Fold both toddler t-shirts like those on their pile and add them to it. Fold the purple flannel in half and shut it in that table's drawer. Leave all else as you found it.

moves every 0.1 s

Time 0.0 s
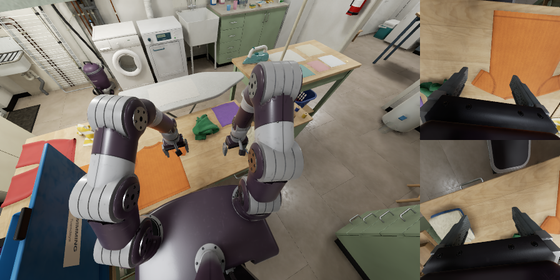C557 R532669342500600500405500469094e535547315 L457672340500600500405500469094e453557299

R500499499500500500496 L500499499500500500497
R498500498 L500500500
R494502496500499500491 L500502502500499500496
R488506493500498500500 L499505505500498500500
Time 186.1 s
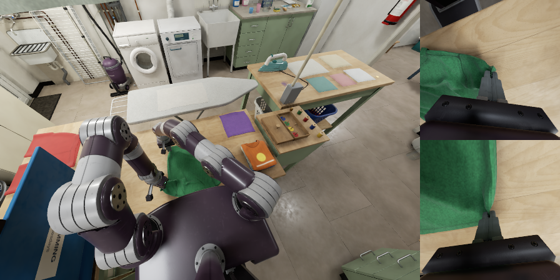C557 R433706364496600504405498469003e477609325 L436700302500600501402499521004e436574299

R504491500501500504500 L512477502499493500500
R504494500500500504500e502490502 L512481503499492500500e511482499
R505495501500501504500 L513484504500492500500
R505495501501501504500 L514485504500492500500
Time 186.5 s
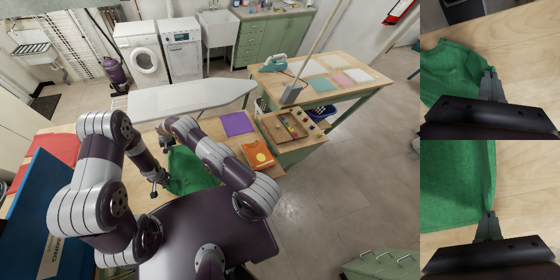C557 R434705365491599505405493470003e479603326 L441693303499600500400499510004e442566298

R505495500500500505500 L516487504500492500500
R506494500499499506500 L517488504500489501500
R507494501498500507500 L519489506500486502500
R509495502497500507500 L521490508500484503500
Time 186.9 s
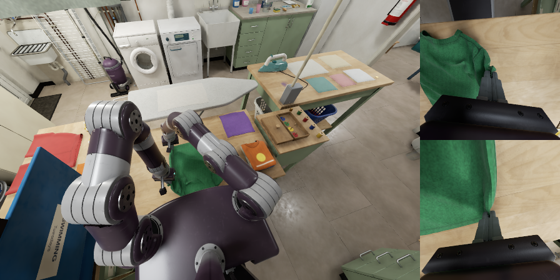C557 R436703365482598503406484470003e482598328 L448688306497600500400497493004e449562300

R509496502496500507500 L523491508499484503500
R508497502497500507500 L522493506500485502500
R507497502498500507500 L520496505500486502500
R506498500498500506500 L517498505500489502500
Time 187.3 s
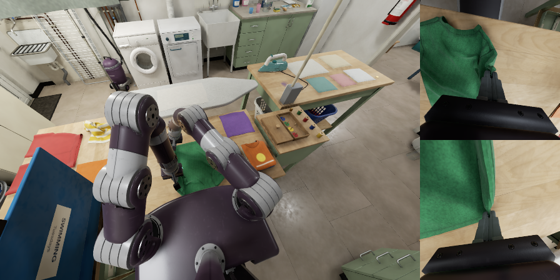C557 R439702366473596499408474471003e486595332 L456686308493600498404493472004e458559304

R505498500497500506500 L515500504499491502500e516502500
R505500501497499506500 L514500505499493502500
R505502500497499505500 L515500503499493502500
R505497501497500507500 L519500504498491503500
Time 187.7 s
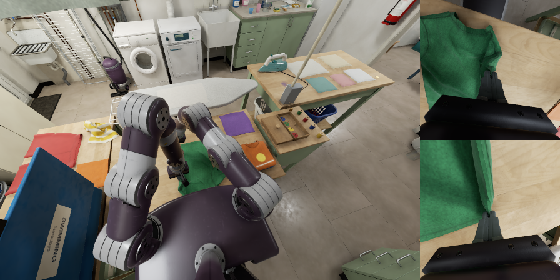C557 R441702367466594495411466471003e489595334 L462687310490599497408489463004e465560304

R507500500496500508500 L522506505498489504500
R507501502496499510500 L523508505498489504500
R506501502496499510500 L520509505498489504500
R506501501496500509500 L517511504498491503500
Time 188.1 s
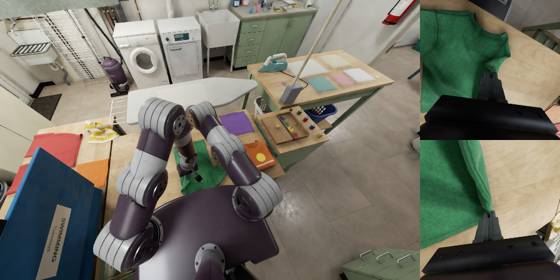C557 R443703368454588489416453473003e493596338 L470690313485598491416482450004e473565305

R505501500496500508500 L516514503499494502500
R505502500497499508500 L515517503499496502500
R505502500497499508500 L514519503499496502500
R504503500497499507500 L513519503499496502500
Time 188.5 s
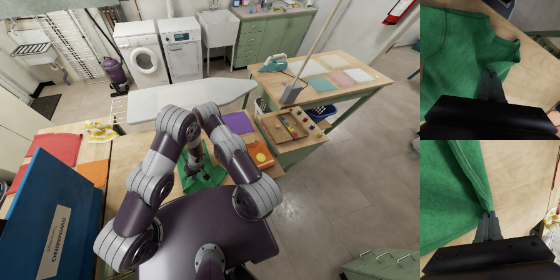C557 R445704368444582484422442475003e498600342 L477698315482598488420478445004e480573307

R503503500497499507500 L511517502499496502500
R502502500497499507500 L508514502499496502500
R502501500497500508500 L505510501499496502500
L503505500499498501500
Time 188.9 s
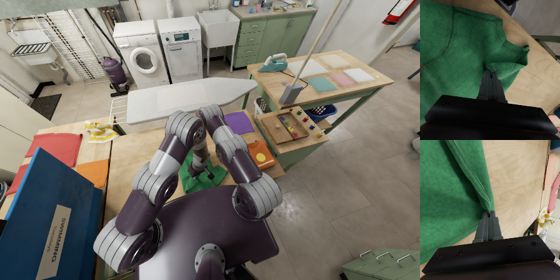C557 R446705369437575480428434477003e501604344 L480703316480597485423474441004e483580309

R500499499499500502500
hold
hold
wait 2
L499499499
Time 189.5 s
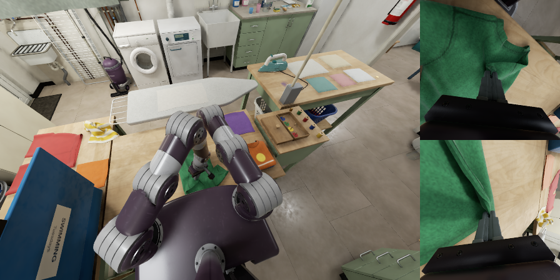C557 R446705369437575480429433478003e502605344 L480704316480597484423474441004e484580309

R499500499 L498500499500499501500
hold
R499499499
hold
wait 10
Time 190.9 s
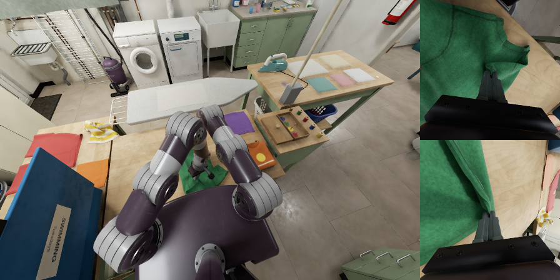C557 R446705369437575480429433478003e502605344 L479704316479596484424474441004e484581309

R500499499500500501514 L499499499501500500514
R500499499500500501508 L499500499503501500506
R501499499500500500504 L500502499504502501503
L501503500505502502500
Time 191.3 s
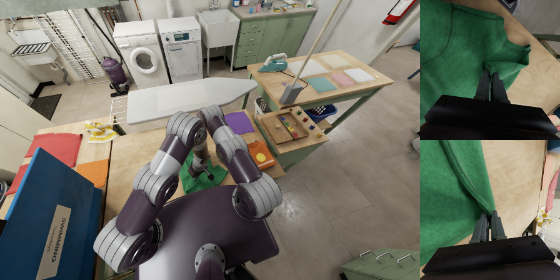C557 R446705369436574480429433478022e502606345 L479704316478597488423475441021e484580309

R502499499 L502504500506502502500
R505499500501500498500 L504504499504502500500
R507498501501500497500 L505503499
R504498501501500497500 L503501500501501499497
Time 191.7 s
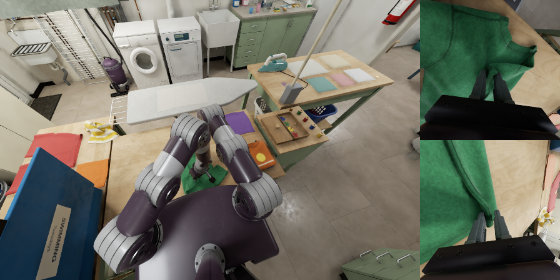C557 R448705369438576480428435477021e502604345 L481706316477597493422478442020e487582308

L501500500501501499496
R500499499
R505498500501500499500 L503501500
R511498503501500497500 L507502502500501499500
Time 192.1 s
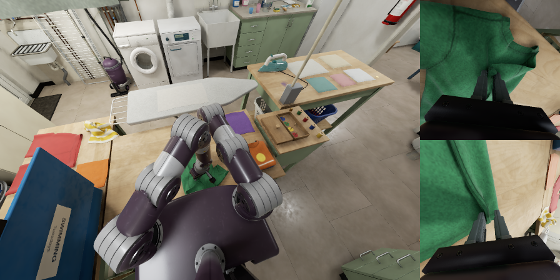C557 R449705370439577481427436476021e503603345 L482706317478597494421479442016e488582308

R515497504501500496500 L510502503501502499500
R517497503501500495505 L510502503501502499497
R518496502502499494500 L510501502501502498496
R518494502503498494500 L509500502
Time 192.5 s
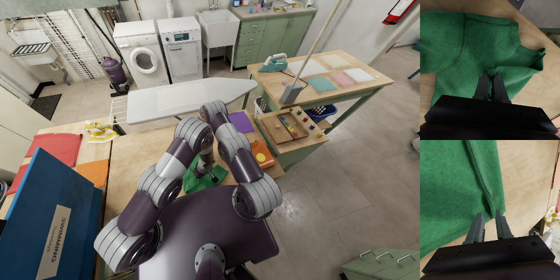C557 R456704372444581482423442475026e505600345 L486707318479598495419480444012e489583307

R512495500502498496500 L506500501501501498503
R505497499501499498500 L502500500
hold
R505496500501499498500 L502499500
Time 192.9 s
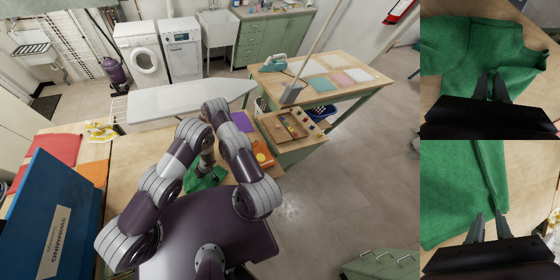C557 R459702372448584483421445473026e506597345 L487708319481598496419482445015e490583307

R513491501502498496504 L507500501501501498497
R520486502503498495500 L510500502501502498509
R523485501503498494500 L509500502501502498500
R524486502504497493500 L507500502501502498500
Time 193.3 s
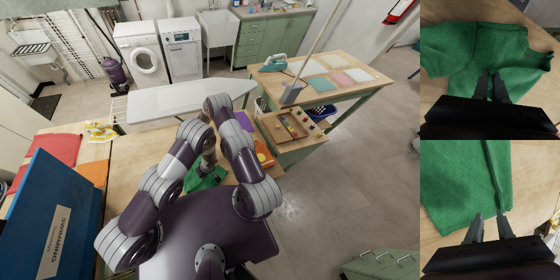C557 R466698373453587485419451469030e509590345 L491708320483598498417484446014e491584306

R525487502504497493500 L505500502501502497500
R526488502503497494500 L502498502501502498500
R528490501503496494504 L500496501501503499505
R531491499503496493500 L499494501501504500500
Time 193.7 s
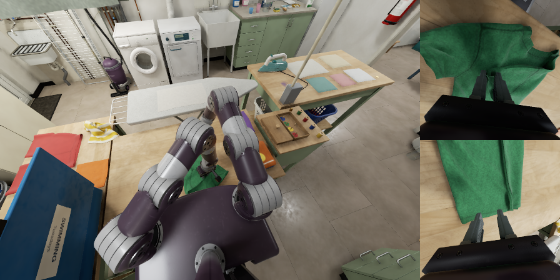C557 R478693375462592488416460462034e513583344 L492707321485599499415487449019e491583306

R533491497503496493503 L498492500501504500503
R535492495503496493500 L498489500501504500500
R534493493503496494500 L497487500501503501503
R533495491503496494500 L497487500501503501500
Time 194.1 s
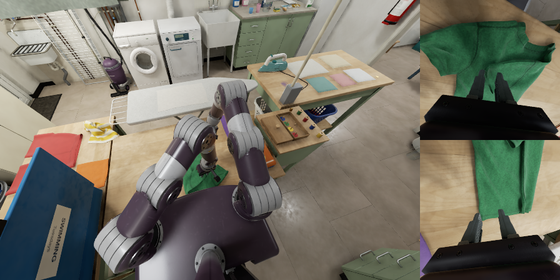C557 R492690374470595491416469456037e519577343 L491703322485599502412487454025e490579305

R531496490503496493504 L497487501501504500503
R530498487503495493500 L495487501501504501500
R528500484502494494500 L493487502502505501504
R528501480502494495500 L491488503502505501500
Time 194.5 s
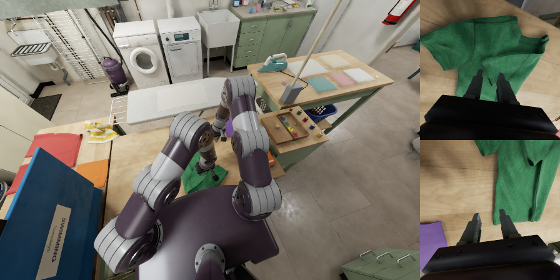C557 R505690369478597493417478449041e524572342 L490698323484599504410487459032e488574303

R528501476502494495503 L488487504502505502504
R527502472502494495500 L487487504503505502500
R524502469502494495500 L486487503503505502504
R520503470503494495500e503496498 L487487503503505502500e489491494
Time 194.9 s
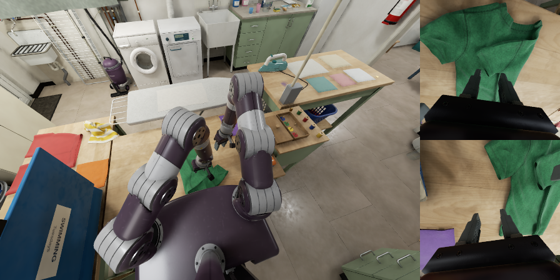C557 R516691359485599495420485442044e528568340 L485693325482598509407487465040e484570302

R515503471503494495500e502494498 L488488504503505502500
R510505473502495495500 L489489503502504501500
R506505476501495496504 L490489503502502501500
R504506477501496497500 L491490503502501501500
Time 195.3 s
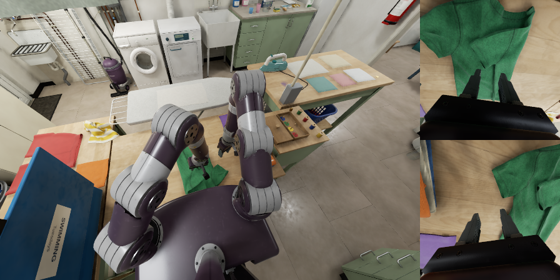C557 R521692349491600497424491435048e528566339 L480688327481597513406486470040e481566300

R503507477501496497500 L492490503502500501503
R503508476501496497500e498509477 L492490502502500501500e497496500
R503508476501496497500 L492490502
R503507478500496497500 L493492502502500500500
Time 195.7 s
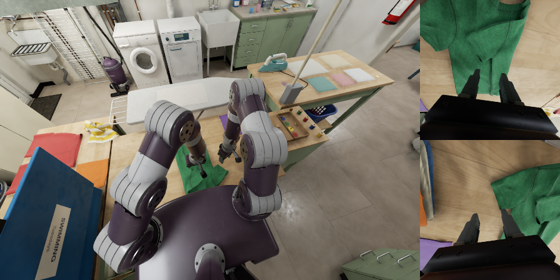C557 R522695342495600499428496431048e527569332 L477684328480597516406486470043e478562300

R502507481500496497503 L494493503502500500500
R501506485501496497500 L495494502502500501500
R500503490501496497494 L496495501502500501506
R500501493
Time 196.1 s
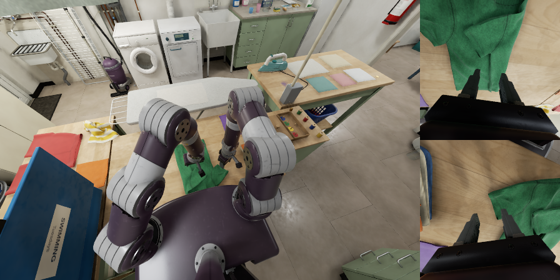C557 R523697336499600500432500427045e526571326 L475682329480596518406486470050e477560299

R500500496500499499500 L499499499501500500496
hold
hold
hold
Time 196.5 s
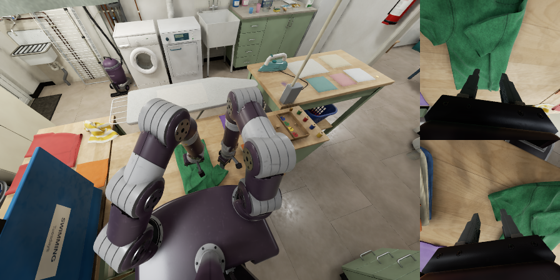C557 R523698335500600500433500426045e525571326 L475682329480596519406486470046e477560299

hold
L499499499
hold
L499499499
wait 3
L501499502501500499500
L507500510503501497500
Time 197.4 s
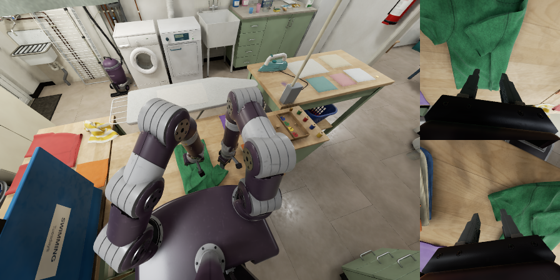C557 R523698335500600500433500426045e525571326 L476681331481596520406487470046e477560299

L514502520505501494500
L522503528507501491500
L528502536508502488500
L534501539508503485500
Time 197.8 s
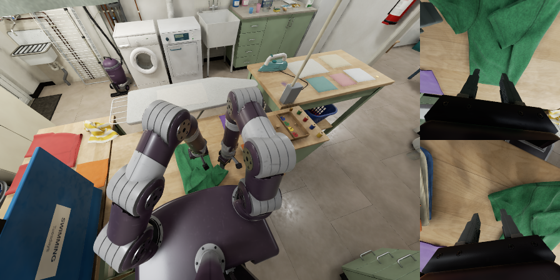C557 R523698335500600500433500426045e525571326 L485683344494595530404503471046e477563301

L538500541507504483500
L538499540505504482500
L535499536502505483500
L530500531499505486500
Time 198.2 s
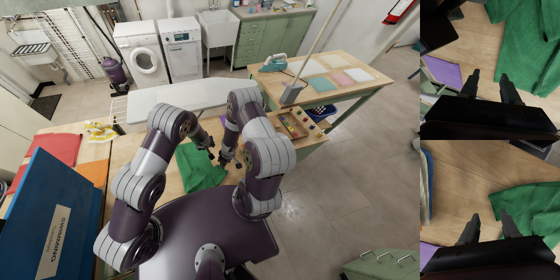C557 R523698335500600500433500426045e525571326 L500684359518592534406526478046e476570306

L522502527496505490500
L511504523493504495500
L498506520492502500500
L487508518493500504500
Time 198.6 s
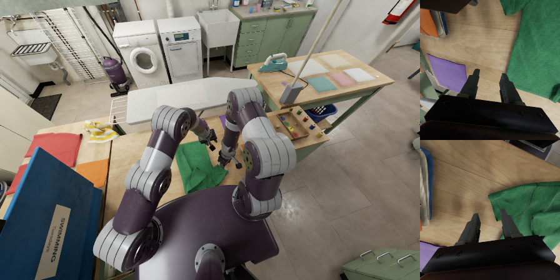C557 R523698335500600500433500426045e525571326 L503687368524594524407529479046e474577312

L479508517495499507500
L473507517497497510500
L471505516498496511500
L472503514499495511500
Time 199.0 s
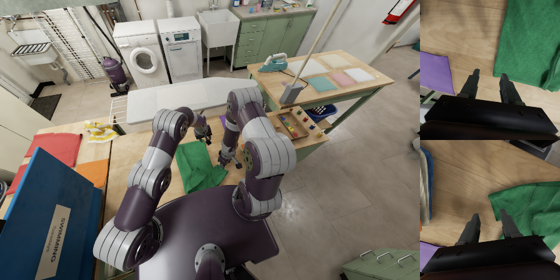C557 R523698335500600500433500426045e525571326 L492690375510598519405515474046e471584316

L477502511500495509500
L483500508501497507500
L490499504501498504500
hold
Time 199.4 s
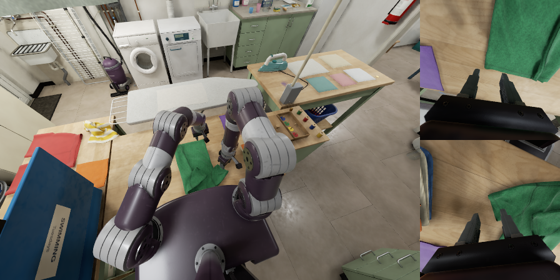C557 R523698335500600500433500426045e525571326 L486690379501598520405507470046e470587317

hold
hold
hold
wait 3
R499501498500499500500 L501503500499500501500
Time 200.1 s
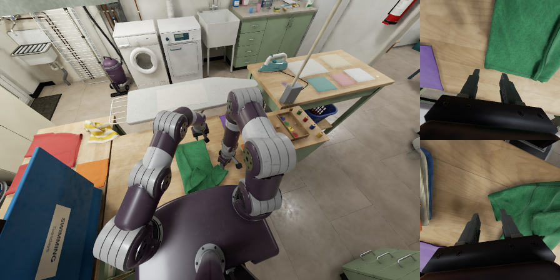C557 R523698335500600500433500426045e525571326 L486690379501598520405507469046e470587317

R499503496500497500500 L502506501497500501500
R499505494500496500500 L502512503497500501500
R498507492500496500500 L502515505497500501500
R498509490500496500500 L503519505497500501500
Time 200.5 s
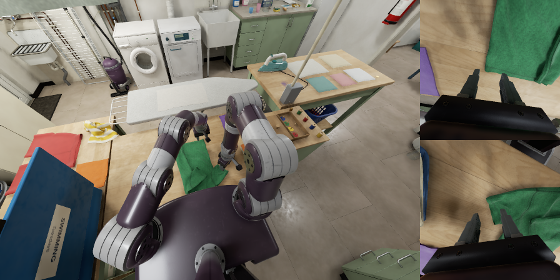C557 R523701333500600500437500423045e525573324 L487696381499599515405503469046e471595319

R498510490500497500500 L503520505497501501500
R499510492500497500500 L503519504497501502500
R499510494500497500500 L502517502497500501500
R500510497 L501516501497500500500
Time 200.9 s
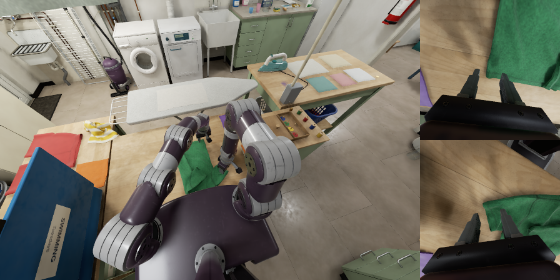C557 R523705330500600499440500420045e525578322 L488704382497600509405500469046e472608321

R500511498501499500500 L500515500
R499511499 L499514500499500500500
R499510499 L499512499498500499500
R500508499 L499510498498500499500
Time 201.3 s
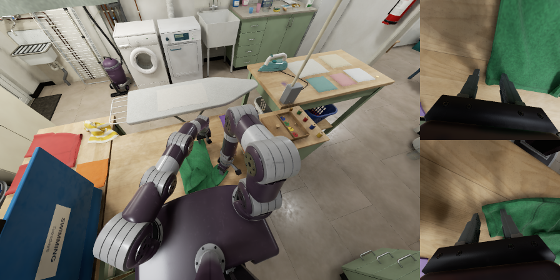C557 R523710330500600500441500420045e525583321 L488710383498600506405500470046e472619320

R500506499 L499506498498500499500
hold
R499502499
hold
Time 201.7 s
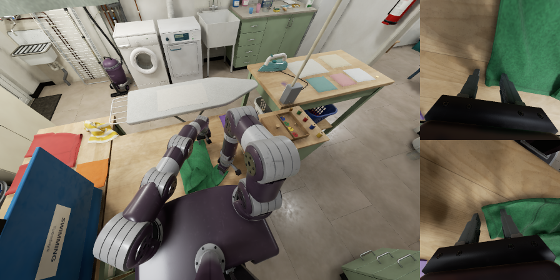C557 R523711330500600500441500420045e525584321 L488711383498600505405500470046e471623320

L499501499
R500502499
hold
R500502499500500499494 L499501499500500500494
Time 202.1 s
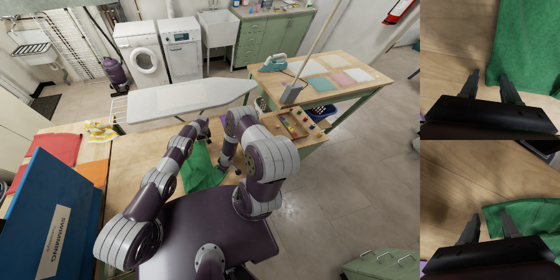C557 R523711331499600500441500420045e525584322 L488711383498600505405500470045e471624320

R499502498
R499502498501500499492 L499501499500500499493
R499502498 L498501499
R499502498501500500493 L498501499501500500493
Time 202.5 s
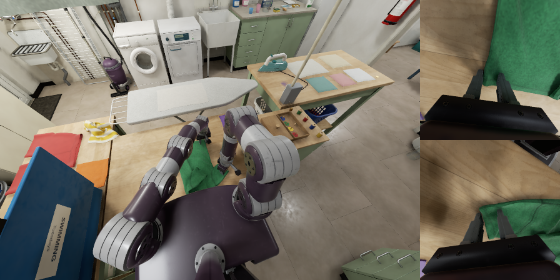C557 R522711330500600500441500419026e525584322 L488711383498600504405500470026e471624321

R498502498 L498501499
R499502498500500499494 L498501499500500500494
R498502498 L497501499
R498502498500500499493 L497501499500500500493
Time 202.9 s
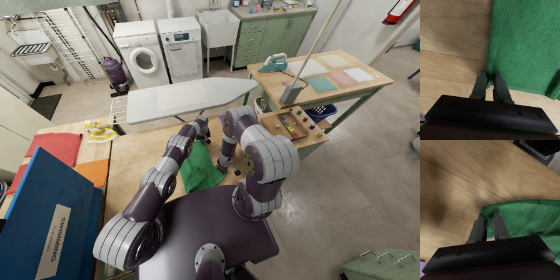C557 R522711329500600499441500419013e524584321 L487711383498600505405500470013e471623321

R499502497 L497501498
R499502497501500500496 L498501498500500500496
L497501498
R498501498500500500495 L497501498500500500495
